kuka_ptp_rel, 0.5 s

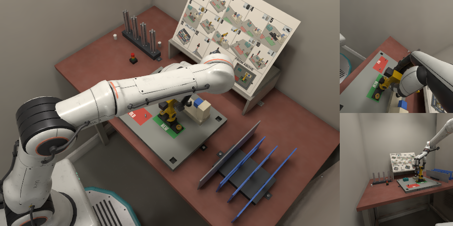R joints 5 22 81 2 110 -146, 589 84 163, 0 4 -100, -20 98 4, 20, tips 22 44 176, 34 85 178, 9 86 178, -15 61 79, -31 60 72. Torso joints 425. Base. Camera 295 -378 956, 28 45 -85, 85 -52 0

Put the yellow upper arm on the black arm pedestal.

PTP_REL {A1 0.13, A2 0.47, A3 0.71, A4 0.48, A5 -0.66, A6 -0.25}
GRIP(16.7)
SET_thumb({thumb_x -2.3, thumb_y -22.2, thumb_z 6.7})
SET_index({index_x 1.9, index_y 11.8, index_z 3.9})
SET_middle({middle_x 1.0, middle_y 9.8, middle_z 4.2})
